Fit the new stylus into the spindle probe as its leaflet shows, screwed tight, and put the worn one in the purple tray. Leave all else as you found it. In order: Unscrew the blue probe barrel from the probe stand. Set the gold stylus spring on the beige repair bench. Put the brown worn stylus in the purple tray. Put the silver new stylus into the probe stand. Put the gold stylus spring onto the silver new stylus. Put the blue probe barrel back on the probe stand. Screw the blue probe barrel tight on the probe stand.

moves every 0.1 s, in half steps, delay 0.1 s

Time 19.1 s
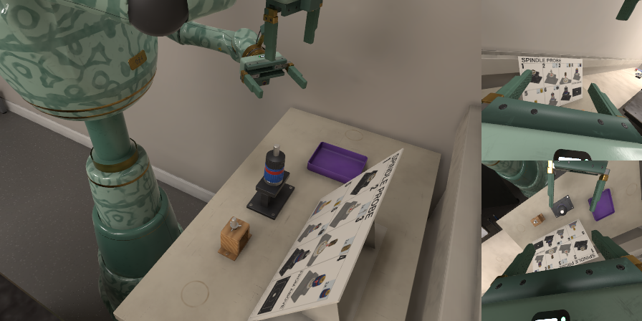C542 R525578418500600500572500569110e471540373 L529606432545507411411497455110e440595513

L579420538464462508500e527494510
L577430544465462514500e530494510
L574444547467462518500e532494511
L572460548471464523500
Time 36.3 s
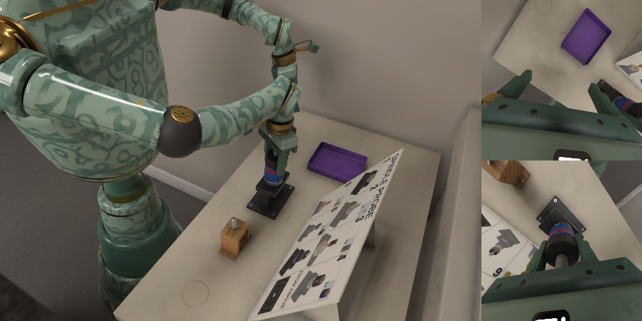C542 R524662420500600500437500578051e472595372 L545645480534594496490500401110e490595545

R498498502500394502500
R498498502500396502500
R498498502502396502500
R498498502502394502500
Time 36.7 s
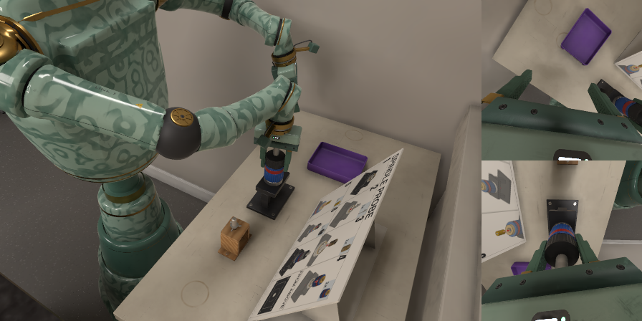C542 R524661420500600499402500519051e472596372 L545645480534594496490500401110e490595545

R498498502500396502500
R496498502500396502500
R496498502500394502500
R496498502500394502500
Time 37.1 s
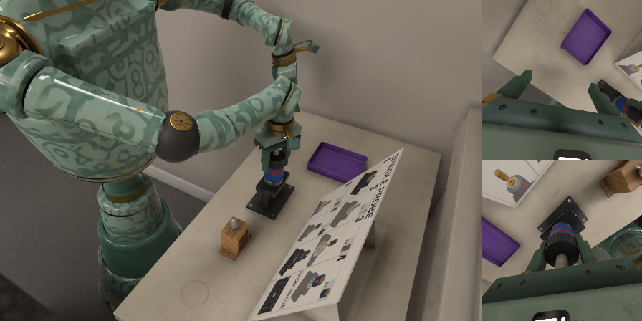C542 R524661420500600500419500442051e471598372 L545645480534594496490500401110e490595545

R496498502500396500500e504498502
R496498502500396500500
R496498502498396500500
R496498502498394500500
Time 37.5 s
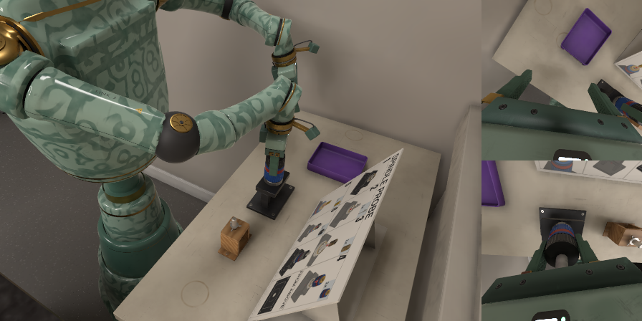C542 R525661421500600500486500401051e471598372 L545645480534594496490500401110e490595545

R496498500500396500500
R496498500498394500500
R496498500498402500500
R496498500500440500500
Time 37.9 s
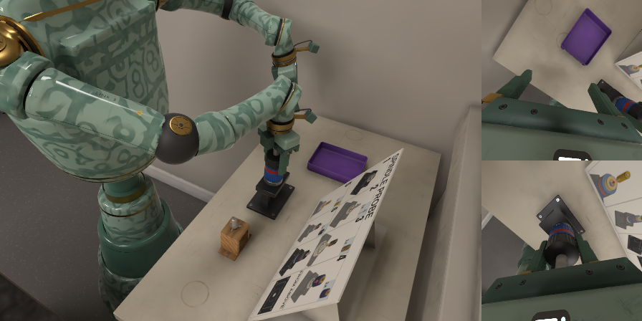C542 R524661421499600500563501422051e471599373 L545645480534594496490500401110e490595545

hold
hold
hold
R496498500498500500514
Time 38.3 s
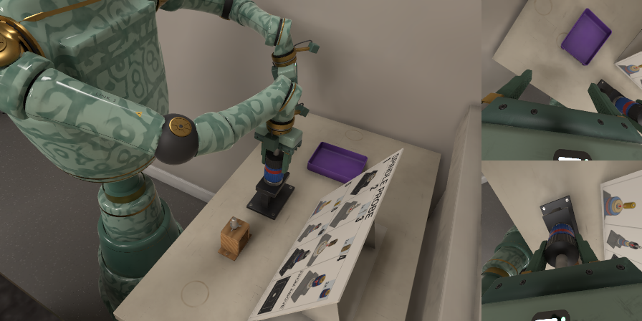C542 R524661421499600500581501441051e471600373 L545645480534594496490500401110e490595545

R496498500498500500511
hold
hold
R500500498500526500500
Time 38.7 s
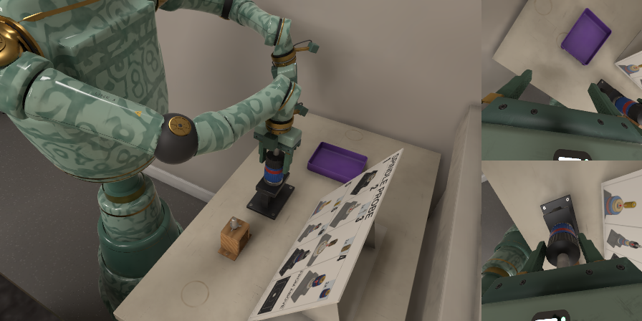C542 R524661421499600500581500442062e471600373 L545645480534594496490500401110e490595545

R500500498500568500500
R500500500500596500500
R500498500500604500500
R498498500500606500500e504492496
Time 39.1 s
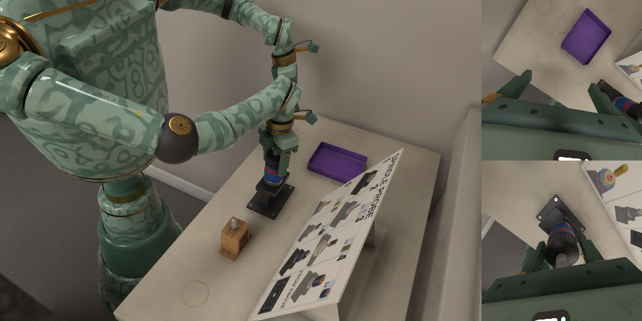C542 R524661421499600500539500408062e471600373 L545645480534594496490500401110e490595545

R498500500500604500500
R500500500500604500500
R500498500500606500500
R498498500498604500500
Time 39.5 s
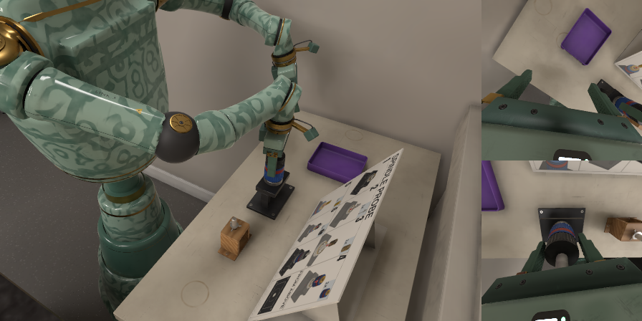C542 R524661421499600500460500408062e471598372 L545645480534594496490500401110e490595545

R498500500498604500500
R500500500500604500500
R500498500500604500500e504488498
R498498498500604500500
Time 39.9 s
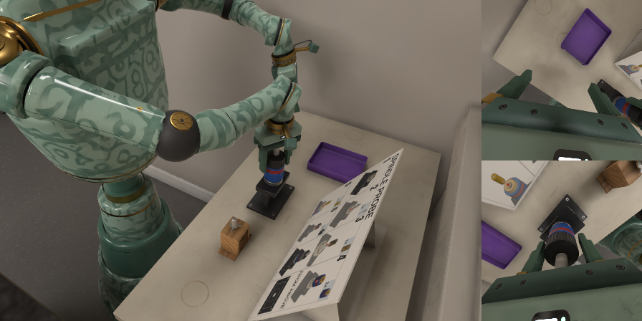C542 R524661421499600500403499475062e472597372 L545645480534594496490500401110e490595545

R498498500500604500500
R498500500500604500500
R500500500500606500500
R500500500500606500500
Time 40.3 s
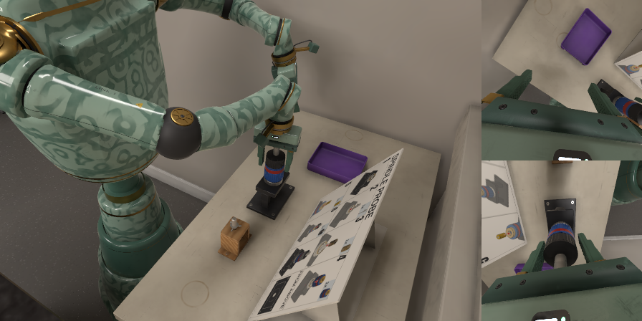C542 R524661421500600500410500544062e472596372 L545645480534594496490500401110e490595545

R498500500500604500500
R498498500500604500500
R500498498500604500500
R500498500500604500500e504486500
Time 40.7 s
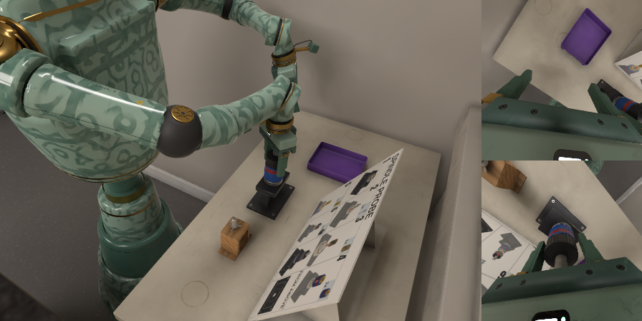C542 R524661421500600500480500598062e473594371 L545645480534594496490500401110e490595545

R498500500500604500500
R498500500500604500500
R500498500500604500500
R500498500500580500500
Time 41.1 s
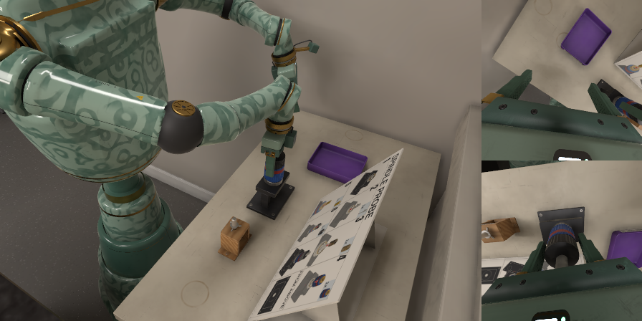C542 R524661421499600500549500587062e473592371 L545645480534594496490500401110e490595545

R498500500500538500500
hold
hold
R500498500500498500479
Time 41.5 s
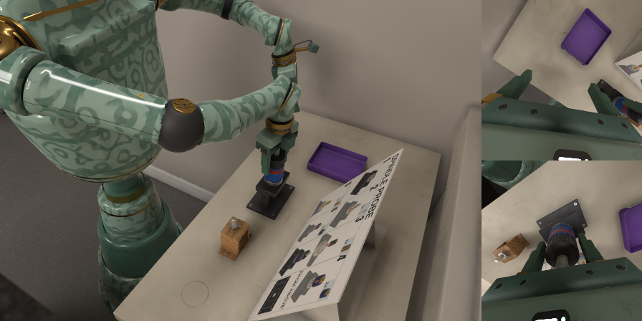C542 R524661421499600500570501571062e474591372 L545645480534594496490500401110e490595545

hold
hold
hold
R498498498500476500500
R498498500500432500500
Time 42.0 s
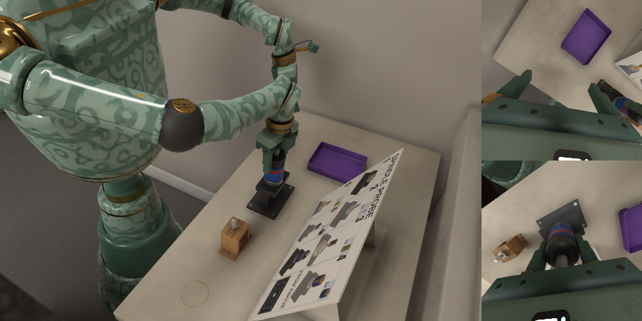C542 R524661421499600500570501572051e474591372 L545645480534594496490500401110e490595545

R498498500500404500500
R500498500500396500500
R500498500500396500500
R500498500500396500500
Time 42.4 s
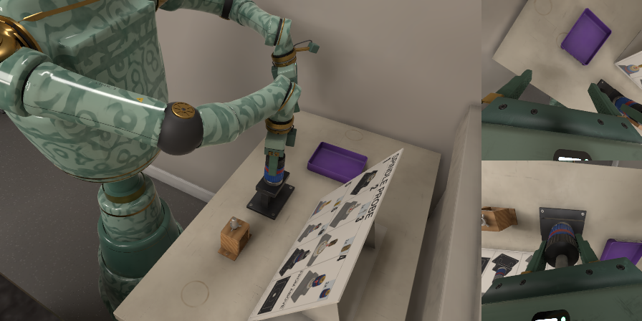C542 R524661421500600500513501599051e473593372 L545645480534594496490500401110e490595545

R500498500500394500500e500502500
R500498502500394500500
R500498502500396502500
R498498502500396502500
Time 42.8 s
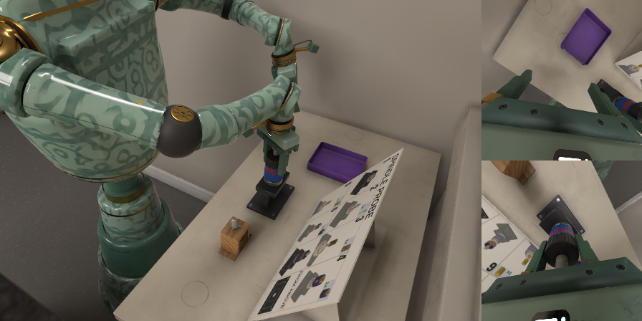C542 R524661420500600500437500578051e473595371 L545645480534594496490500401110e490595545

R498498502502394500500
R498498502502396500500
R498498504500394502500
R498498504500394502500
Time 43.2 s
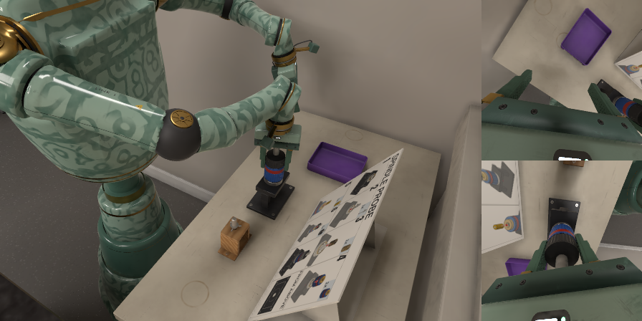C542 R524661420500600500400500509051e472596371 L545645480534594496490500401110e490595545

R498498504500396502500
R496498504500396502500
R496498502500394502500
R496498502500394502500e502498500
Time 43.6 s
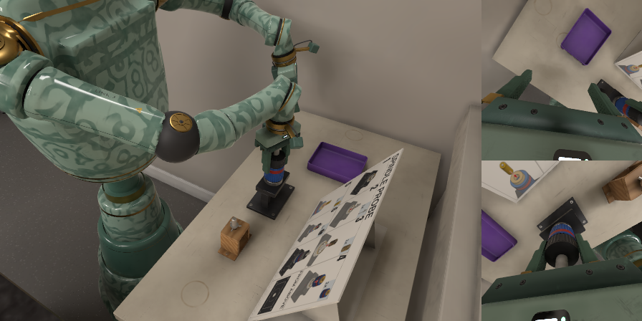C542 R525661420500600500432500427051e471598372 L545645480534594496490500401110e490595545

R496498502500394502500
R496498502500396502500
R496498502500396502500
R496498502498394500500
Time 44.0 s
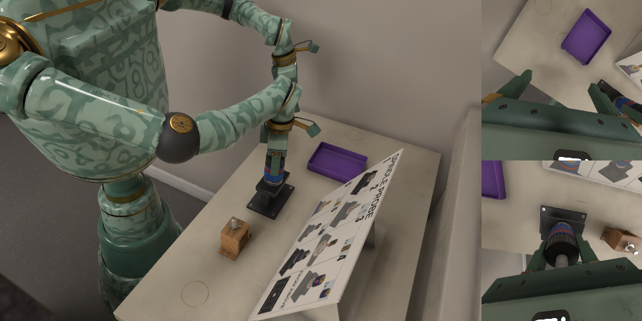C542 R525661421500600500506500400051e471599372 L545645480534594496490500401110e490595545

R496498500498394500500
R496498500498396500500
R496498500498420500514
R496498500498462500511
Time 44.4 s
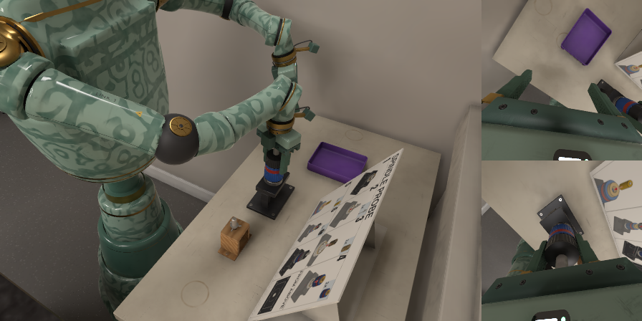C542 R524661421500600500570501428051e471600373 L545645480534594496490500401110e490595545

hold
R500498500500500500500
R500500500500524500500
R500500500500568500500
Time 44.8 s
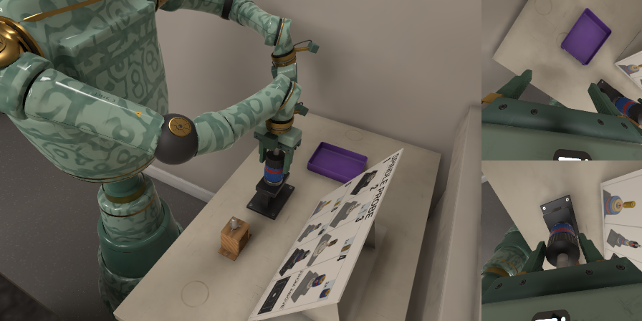C542 R524661421499600500581500441062e471600373 L545645480534594496490500401110e490595545

R498500500500596500500
R498498500500604500500
R500498500500604500500e504490496
R500500500500604500500
